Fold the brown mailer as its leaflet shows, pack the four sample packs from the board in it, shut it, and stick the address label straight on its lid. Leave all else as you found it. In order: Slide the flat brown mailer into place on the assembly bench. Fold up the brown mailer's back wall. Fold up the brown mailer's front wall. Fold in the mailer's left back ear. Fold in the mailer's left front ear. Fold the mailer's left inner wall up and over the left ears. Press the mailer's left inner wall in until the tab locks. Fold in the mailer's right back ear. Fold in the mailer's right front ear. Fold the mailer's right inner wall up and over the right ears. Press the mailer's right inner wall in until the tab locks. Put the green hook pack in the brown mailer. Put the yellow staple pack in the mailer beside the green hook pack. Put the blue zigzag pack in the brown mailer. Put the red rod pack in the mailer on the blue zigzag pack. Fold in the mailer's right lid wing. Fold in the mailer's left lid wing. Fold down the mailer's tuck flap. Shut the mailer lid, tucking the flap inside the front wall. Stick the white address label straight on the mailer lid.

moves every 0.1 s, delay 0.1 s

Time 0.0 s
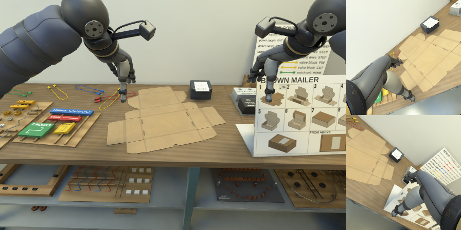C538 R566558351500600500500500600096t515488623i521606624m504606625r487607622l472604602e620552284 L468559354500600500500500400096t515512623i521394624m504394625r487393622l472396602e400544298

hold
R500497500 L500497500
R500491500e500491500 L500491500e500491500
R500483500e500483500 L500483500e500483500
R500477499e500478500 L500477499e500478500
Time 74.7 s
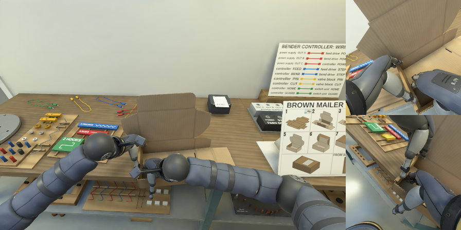C538 R478641326473595486466504594092t515493624i520599626m504600625r487601621l473599605e579606297 L471627344526596503498503400096t518518621i521396625m507394625r485393621l472396602e396612274

Ri502501500 Lt494491502
Lt494489503r503500500
Lt493487504m495499500r504500500
Lt492486505
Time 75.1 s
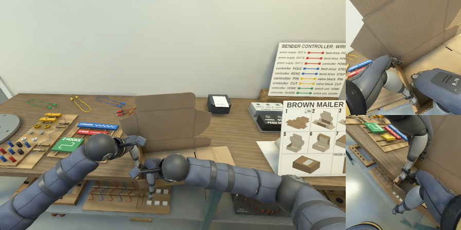C538 R478641326473595486466504594092t515493624i520599626m504600625r488601621l473599605e579606297 L471628344526596502499503400096t518519620i521396625m507393626r485393621l472396602e396612274

Ri502502499 L499515499t492485505m494500499r505501501
R502501502i503502499r500500501 L499504499t492484505
R506500503 L498492500t492482505m493500500r506501501
R506500503r499499501 L494486502503498495500t492484504r507503501
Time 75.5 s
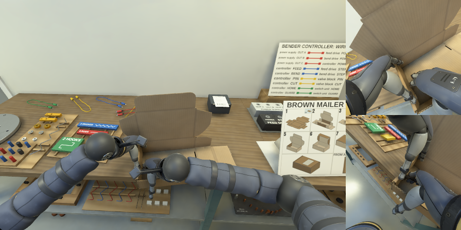C538 R479640325473595486466504594092t515493624i523601625m504600625r490602622l473599605e580605296 L471625342527596501499502400096t512507624i521396625m506393626r485392622l472396602e397611274

Ri499500500e503495502 L489485502503497489500t495489502m493501500r507503500
Rr497497500 L486491500502497486500t502503499m492500499
Rr497495501 L486497500502497485500t505510498
Ri499499501r497495501 L487500500501496485500t505511498m491500499r508503500e483499474
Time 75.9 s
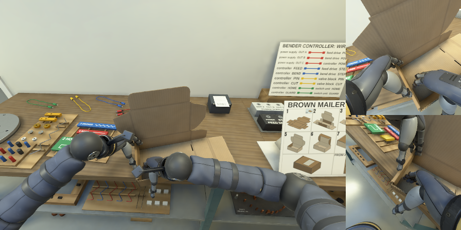C538 R480640326473595486465504594092t515493624i521601625m504600625r488603621l473599605e581604297 L467623342545589504505502400096t513508624i521396625m506393626r484392621l472396602e391612266

Rr497496501 L487501500500496484500
L487502500500496484500r509504501
Rr498496501 L488503500501496486500m490501499r510504501
L492501500501498491500r511504501
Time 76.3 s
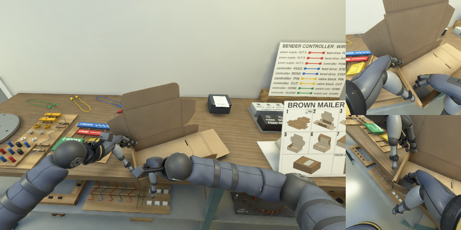C538 R480640326473595486465504594092t515493624i521600626m504600625r487602621l473599605e581604296 L463624342561579506510500401096t515512623i521396625m506392626r482392621l472396603e386612256

L497500500m489502498r512504501
Lr513505501
Lm488503498
Lr514505501
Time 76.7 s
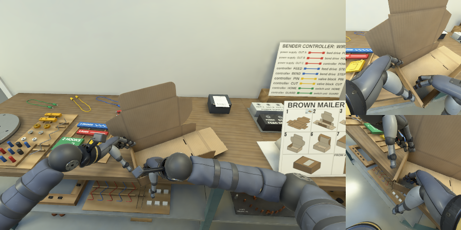C538 R480640326473595486465504594092t515493624i521600626m504600625r487601622l473599605e581604296 L462624342563577506510500401096t515512623i521396625m506393625r482392621l471396603e385612255

Lm487503499r515506501
R500505501
R500508502 L499498500m487504499r516506501
R500509502 L500494499m486504499r517507501
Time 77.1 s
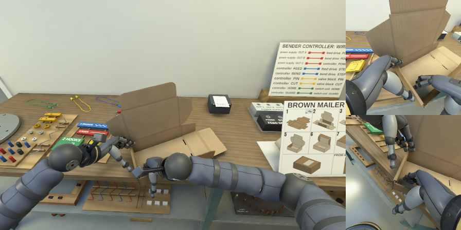C538 R479641326472595487465503594092t515493624i521600626m504600625r488599622l473599605e581604296 L462624342563577506511500401096t515512623i521396625m506392625r482392621l471396603e385612255

R500510502 L500490498m486505499r518507501
L500489498m490504499r516506500
Rr499501500 L501491499m499499500r502498499
Rr499502500 L501495500m501497501r499496499
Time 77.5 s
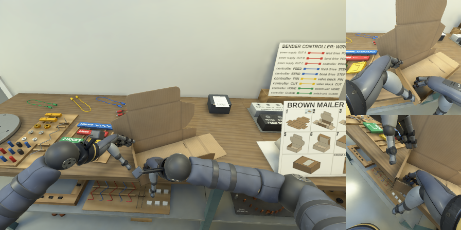C538 R479642327473595487466502594092t515493624i521600626m504600625r487598622l473599605e581605297 L462619342564577507511501401096t515512623i521396625m501396625r491398623l472396602e384611256

Lm503498501r497496499
Rr499503500
Rr498504500 Lr498498499
hold
Rr499505500
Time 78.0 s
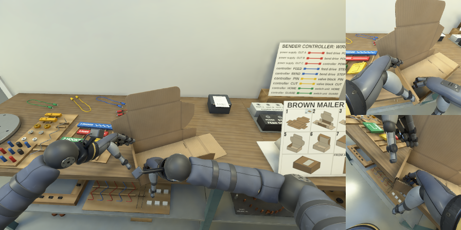C538 R479642327473595488466503594092t515493624i521600626m504600625r487598622l473599605e581605297 L462619342564577507510500401096t515512623i521396625m504394625r487393621l472396602e384610256

L499501502
Rr499505500 L499502502
Rr499506500
hold
Rr499507500
hold
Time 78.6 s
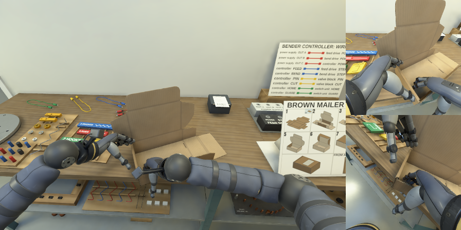C538 R479642327473595488466503594092t515493624i521600626m504600625r488600622l473599605e581605297 L462619342564577507510500401096t515512623i521396625m504394625r487393621l472396602e384611256

Rr498506499 L497502501500496499500
L493504500500490497500
Rr498501499 L490506499501486496500
L490507498501485496500
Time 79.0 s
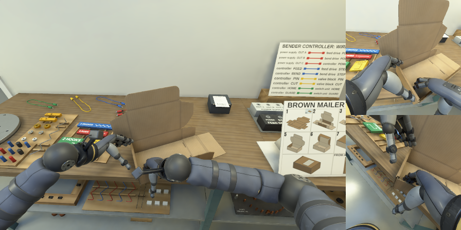C538 R479642327473595487466503594092t515493624i521600626m504600625r488604621l473599605e581605296 L460620342565575514520500402096t515512623i521396625m504394625r487393621l472396602e385613252

R501503501r498500500 L492510499502487494500
R501498501m500501501r498499501 L494516500503491491500
R500495502498499499500r498498501 L497521500504494489500
R499495503498497500500r499497501 L499524500505497487500
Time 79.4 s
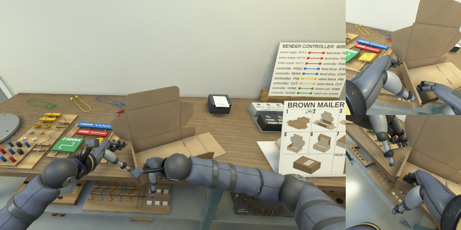C538 R479641327473595486465504594092t515493624i521600626m504601626r486604621l473599605e581604297 L457626341571565529538500407096t515512623i521396625m504394625r487393621l472396602e388619241

R497496503499496500500m500499500r501498500 L502521500505499489500
R495497502r502498500 L505514501
R492498500 L507507503
R491499498 L508503504
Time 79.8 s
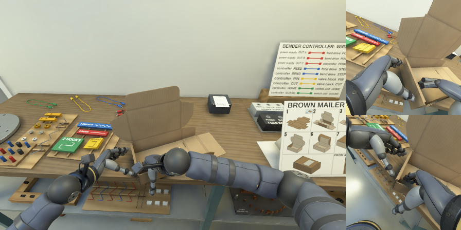C538 R478640328474595484462505592092t515493624i521600626m504600626r487601622l473599605e579603298 L459632342576556532539501408096t515512623i521396625m504394625r487393621l472396602e392623236

R493500497 L507500503500502500500
R496500498500502500500 L504499502500504500500
R498500498500503500500 L503500503500506500500
R499500499500503501500i502500500 L504500504500508500500t502501500i502498500
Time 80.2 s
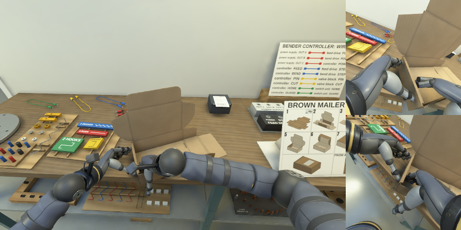C538 R475639327474595484464505593092t515493624i519600626m504600626r488601622l473599605e576604298 L461633343578556529535500406096t514512623i520395624m504394625r487393621l472396602e390622239

R499500500500503501500 L504500504500509500500
R499500500500504500500i503500500 L505500504500510500500
R499500499500504500500i504500500 L505500505500510500500t502501500i502499500
R500500499500504500500i504500499 L506500505500511500500
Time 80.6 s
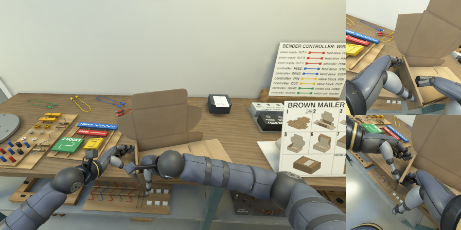C538 R476639327473595487471505596092t515493624i519601625m504600626r488601622l473599605e576605298 L463633345581556516519500402096t514512623i520393624m504394625r487393621l472396602e385615246

R500500500500504500500 L507500505500511500500t502501500
R500499501500504501500i504499500 L507499505500510500500i502501501
R500499500500504501500 L507500505500510500500t503501500
R501500500500503500500i504500501 L508500505500509500500e500493516
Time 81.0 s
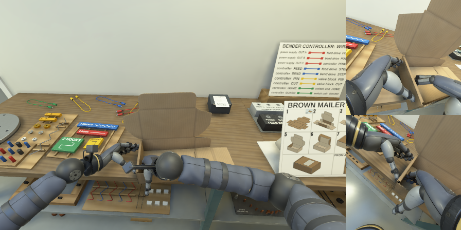C538 R476639328472595489479505598092t515493624i520599625m504600626r488601622l473599605e575606297 L465633347583556503503500400096t514513623i521394624m504394625r487393621l472396602e383609254

R501500500500503500500 L508500504500508500500
R500500500500502501500i504501500 L507500503500507500500
R499500500500501501500 L506500501500505500500t503500500i501501500
hold
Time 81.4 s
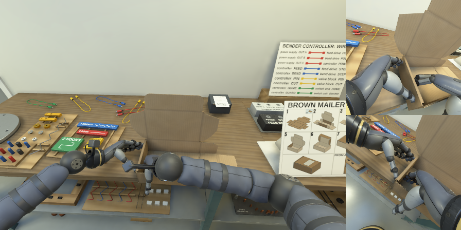C538 R477639329471595491483505598091t515493624i521599625m504600626r488601622l473599605e575607297 L467633348583556495494500400096t514513623i521394624m504394625r487393621l472396602e384608258

Ri504502500 L503500499
Ri504503500 Lt504499501
hold
Li501502501
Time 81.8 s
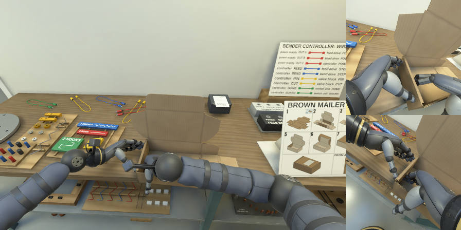C538 R477639329471595491484505599091t515493624i521599626m504600626r488601622l473599605e575607297 L467633348582556494493500400096t514513623i521394623m504394625r487393621l472396602e384608258

Ri504504499 Li501504502
R500500499 L501500500t504499501i501506502
R504501500 L499500501i501507502
R505502501i504504499 L496498501
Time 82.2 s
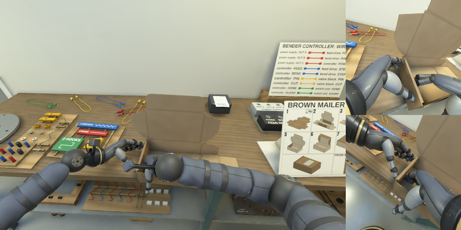C538 R478639329471595491484505599092t515493624i523601625m504600626r488601622l473599605e576607297 L467633349583556494493500400096t516512623i522398625m504394625r487393621l472396602e384608259

R503501501 L495495501
Ri500501500 L495491501500500504500i499497499
Ri498499500 L498484501501500512500t498501500i499494499
Ri497497501 L502482501502501517500
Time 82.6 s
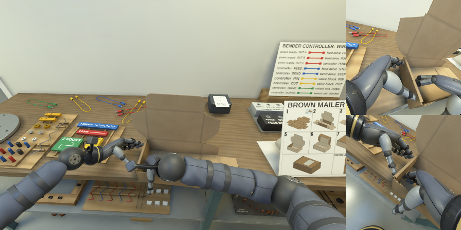C538 R479640329471595490483505598094t515493624i525603625m504600626r488601622l473599605e577607296 L465630349580560494493500400096t518512623i522399625m504394625r487393621l472396602e382604260

Ri497498500 L505483501502501518500t498500500i500497499
R501500500 L507487500502501518500t499500500
L509491499503503518500t499500500
L511494499503504518500
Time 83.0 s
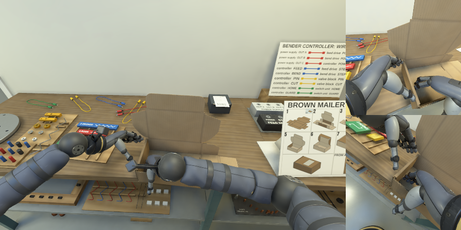C538 R479640329471595490483505598092t515493624i521601625m504600626r488601622l473599605e577607296 L467623349557582496490502401096t515512623i521394624m504394625r487393621l472396602e383600268

L513495498503504518500
L513496498504504518500
L514496498504504517500
L511497499503503513500
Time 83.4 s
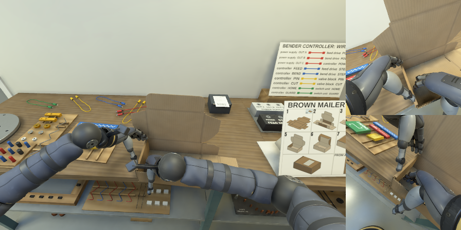C538 R479640329471595490483505598092t515493624i521601625m504600626r488601622l473599605e577607296 L471622349536593498484504401096t515512623i521394624m504394625r487393621l472396602e389599278

L505498499501502506500
hold
L499500500500500500500
hold
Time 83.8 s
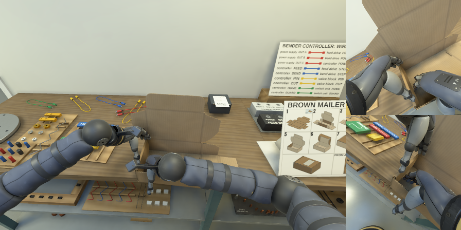C538 R479640329471595490483505598092t515493624i521601625m504600626r488601622l473599605e577607296 L473622348528596499482504402096t515512623i521394624m504394625r487393621l472396602e391598280

hold
hold
L501500499
R500500498 L501499498
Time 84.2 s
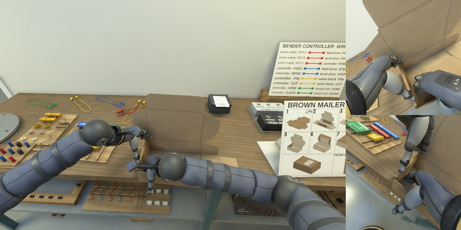C538 R479640329471595490483505598092t515493624i521601625m504600626r488601622l473599605e577607296 L473622348528596499482504402096t515512623i521394624m504394625r487393621l472396602e391598280

L501499498
hold
hold
R500501503500501500500 L500503502500501501500
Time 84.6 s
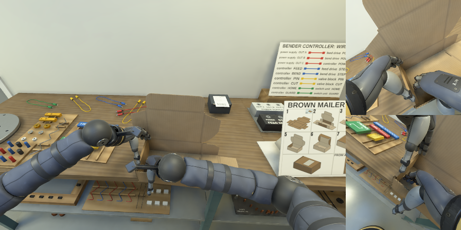C538 R479640328471595490483505598092t515493624i521601625m504600626r488601622l473599605e577607296 L473621348528596499482504402096t515512623i521394624m504394625r487393621l472396602e391598280

R499503505500502500500 L501506503500502502500
L501507502
L500508501
R499501500 L500509500
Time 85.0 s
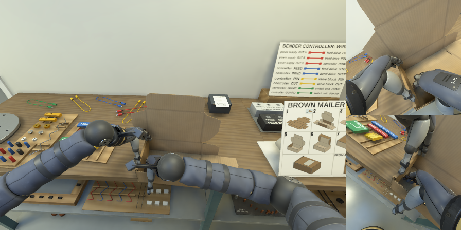C538 R479641330470595491485505599092t515493624i521601625m504600626r488601622l473599605e576607296 L473624349526597498480503402096t515512623i521394624m504394625r487393621l472396602e392599280

R497501500 L500510499
R495501500e496497503 L499512499m499500500
R494501501 L499517499
R496500502 L499521499
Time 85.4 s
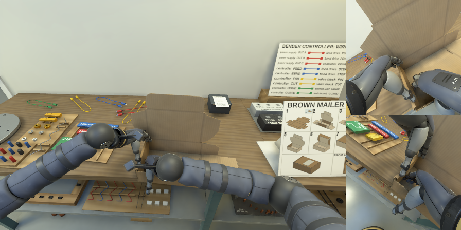C538 R477641330471595491485504599092t515493624i521600625m504600626r488601622l473599605e574607298 L473626350526596499480504402096t517515622i521394624m505394625r487393621l472396602e392600280

L499524499t498497501
Ri501500500 L500524498t496494502m499499500
Lt495493502r499500501
Lt495492502m498498500
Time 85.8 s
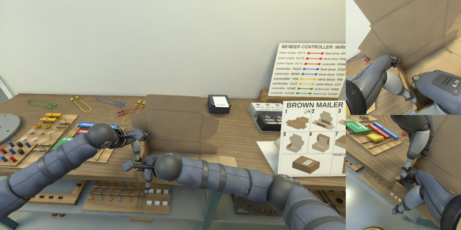C538 R476641331471595491485504599092t515493624i520600625m504600626r488601622l473599605e574607298 L473626351526597499480504402096t518517621i521394624m505394625r488393621l472396602e392600281

Lt494491502
Ri502500501 Lt494490503
L499526498t494489503m498499500r499501501
L498527499t494489503
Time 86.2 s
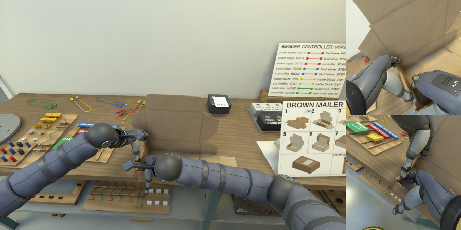C538 R476641331470595491485504599092t515493624i520600626m504600626r488601622l473599605e574607298 L473626350526597498480504402096t517516622i521394624m505394625r488392621l472396602e392600281

Lt493488503
Lt493487503m497499500r499502501
Ri502500499 Lt492487503
Lt492486503
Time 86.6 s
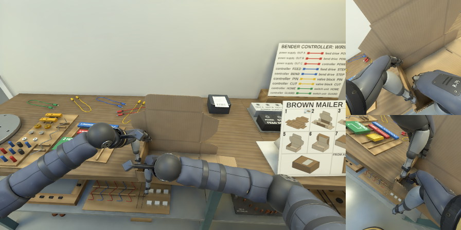C538 R476641331470595491485504599092t515493624i521600626m504600626r488601622l473599605e574607299 L473626351526597498480504402096t517516622i521394624m504393625r488392621l472396602e392600281

Lt492485504r499503501
Lt492484504
hold
R511495502499501498500 L499519499t492483504r499504502
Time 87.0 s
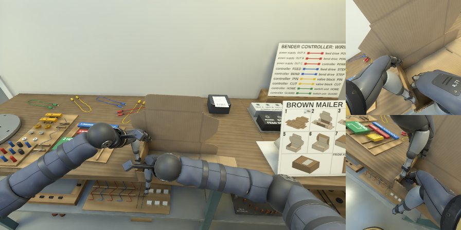C538 R476641331470595491485504599092t515493624i521600625m504600626r488601622l473599605e574607299 L473626350526597499480504402096t516516622i521394624m504393625r487392621l472396602e392600281

R527485500499503495500 L499509499t492483504
R537480499499504493500i499500500 L501498500t492483504e497496500
R539480497499504493500 L501487501m498502500r500507502
R528485497500502495500 L500486501t497490502m500502500r501503500
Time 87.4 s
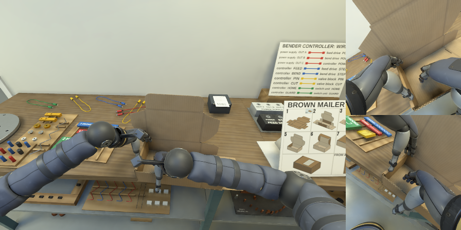C538 R491633328478597492491506599092t515493624i522600625m504600626r488601622l473599605e583602297 L474623348525597497480502402092t508500626i521394624m502393625r487395623l472396602e392598281

R511494498500501497500 L500492499t504507499m502501500r501498499
R502499499 Lt506513497
Lt506512497
Lt503507498
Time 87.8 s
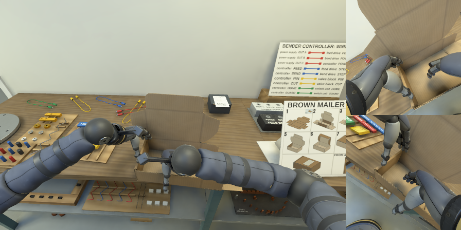C538 R494631328480598492492507599092t515493624i521600625m504600626r488601622l473599605e585601297 L474621349526597498480503402096t514510623i521394624m504393625r487394622l472396602e392598281

hold
hold
hold
hold
